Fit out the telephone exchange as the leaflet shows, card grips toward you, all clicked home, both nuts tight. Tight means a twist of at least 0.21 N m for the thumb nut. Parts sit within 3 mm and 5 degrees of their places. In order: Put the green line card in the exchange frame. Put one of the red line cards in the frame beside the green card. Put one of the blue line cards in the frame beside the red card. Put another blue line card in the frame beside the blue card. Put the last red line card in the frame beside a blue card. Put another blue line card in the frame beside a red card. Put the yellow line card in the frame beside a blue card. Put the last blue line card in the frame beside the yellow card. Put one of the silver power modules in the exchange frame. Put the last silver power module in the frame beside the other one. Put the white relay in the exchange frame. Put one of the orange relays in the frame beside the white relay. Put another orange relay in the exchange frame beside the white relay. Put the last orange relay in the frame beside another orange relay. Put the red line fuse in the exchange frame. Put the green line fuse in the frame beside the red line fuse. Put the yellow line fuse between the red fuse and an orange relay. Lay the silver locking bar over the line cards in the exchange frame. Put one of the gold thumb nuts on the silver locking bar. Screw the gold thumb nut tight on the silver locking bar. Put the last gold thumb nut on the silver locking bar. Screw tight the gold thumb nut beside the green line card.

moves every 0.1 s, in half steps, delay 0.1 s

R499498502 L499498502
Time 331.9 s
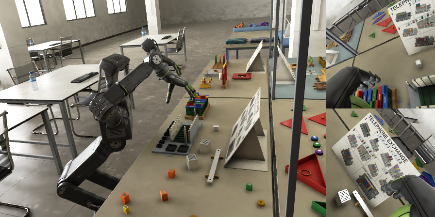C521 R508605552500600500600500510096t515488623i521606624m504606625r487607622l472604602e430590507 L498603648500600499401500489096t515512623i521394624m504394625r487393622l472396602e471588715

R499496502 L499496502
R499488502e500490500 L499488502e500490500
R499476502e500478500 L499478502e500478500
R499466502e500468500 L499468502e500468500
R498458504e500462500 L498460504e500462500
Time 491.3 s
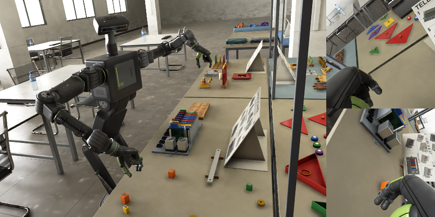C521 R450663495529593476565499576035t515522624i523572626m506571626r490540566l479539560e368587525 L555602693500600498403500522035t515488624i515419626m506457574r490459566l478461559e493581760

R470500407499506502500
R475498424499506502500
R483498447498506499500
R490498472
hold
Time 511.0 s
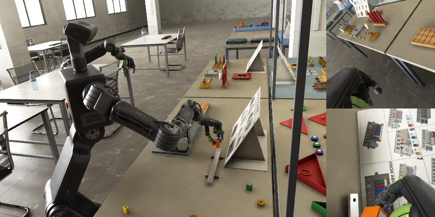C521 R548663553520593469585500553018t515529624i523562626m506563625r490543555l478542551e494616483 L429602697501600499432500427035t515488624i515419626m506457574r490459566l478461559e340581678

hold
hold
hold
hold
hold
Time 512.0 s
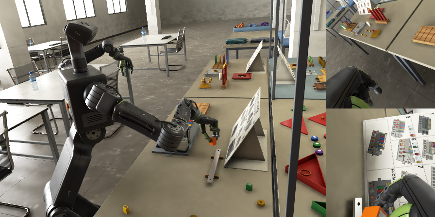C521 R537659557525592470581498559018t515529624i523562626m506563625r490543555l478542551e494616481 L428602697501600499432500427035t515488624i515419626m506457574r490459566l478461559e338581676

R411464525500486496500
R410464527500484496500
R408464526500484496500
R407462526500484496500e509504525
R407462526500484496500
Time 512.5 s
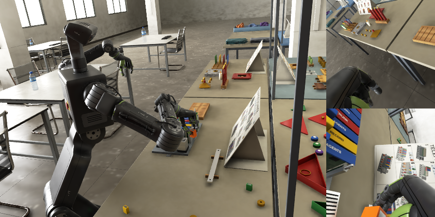C521 R513649565534591475571494571018t515529624i523562626m506563625r490543555l478542551e495617485 L428602697501600499432500426035t515488624i515419626m506457574r490459566l478461559e339581676

R410462527500484496500
R411468530500482496500
R414472535500482494500
R416480545500480494500
R422490556500480494500e500516591
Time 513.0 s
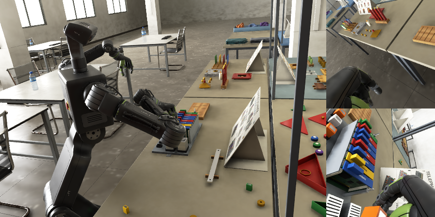C521 R489642576543589482556489582018t515529624i523562626m506563625r490543555l478542551e496622501 L428602697501600499432500426035t515488624i515419626m506457574r490459566l478461559e339581676

R437506571500480494500e498514588
R455520581502478494500e490514576
R478534584502480494500e488514554
R496546581502482494500e488510538
R506554578504484495500e489510530
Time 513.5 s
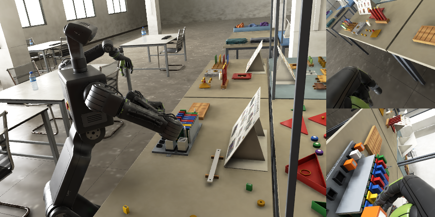C521 R482651599550586491540486591018t515529624i523562626m506563625r490543555l478542551e494625520 L428602697501600499432500426035t515488624i515419626m506457574r490459566l478461559e339581676

R510556578504484495500e488510529
R513554577503486497500e488510529
R512552570503486497500e486510529
R508550547503490497500e487512516
R505542524503494499500t501523492i499486495e489512506
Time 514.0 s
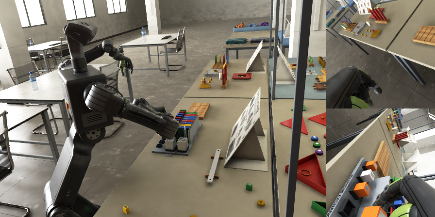C521 R484664617554584498530483594018t515529624i523562626m506563625r490543555l478542551e490628528 L428602697501600499432500426035t515488624i515419626m506457574r490459566l478461559e339581676

R503524508e494508500
R501508498e498504499
hold
hold
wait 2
R501496498
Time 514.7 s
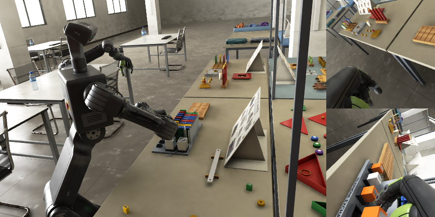C521 R485668618554584499529483594018t514529624i524562625m507563626r490543555l478542551e489629528 L428602697501600499432500426035t515488624i515419626m506457574r490459566l478461559e339581676

hold
hold
hold
R500510500505508498500t503523492i497487496m499488495
R501520503510514496500
R499522502508510497500
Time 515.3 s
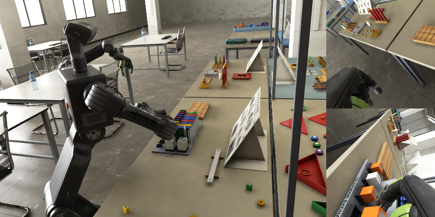C521 R485669618554584499532480593018t514529624i524562626m507563626r490543555l478542551e487632528 L428602697501600499432500427035t515488624i515419626m506457574r490459566l478461559e339581676

R498516499
R492508494
R489502491499500502500
R495500496493500510500
R506500500489500521500
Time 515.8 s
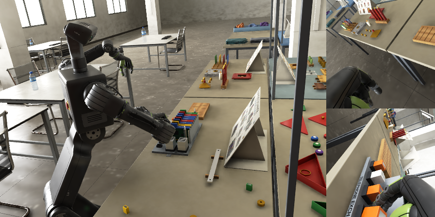C521 R484672618554584499535479591018t515529624i523562626m506563625r490543555l478542551e486633528 L428602697501600499432500426035t515488624i515419626m506457574r490459566l478461559e339581676

R512502503485500526500
R512504503485500526500e512480514
R508510501490500518500
R504516500
R503520497
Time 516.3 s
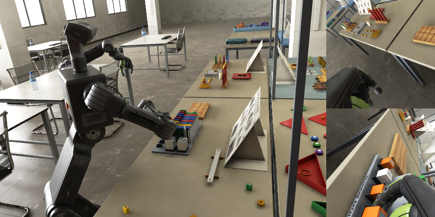C521 R485674619537592489537496593018t514529624i523562626m506563625r490543555l478542551e488630531 L428602697502600499432500427035t515488624i515419626m506457574r490459566l478461559e339581676

R502522494t505524492
R502516496
hold
R502516494
hold
Rt505518495i499491497m500492497
R502510494t502506499i500497499m500497499
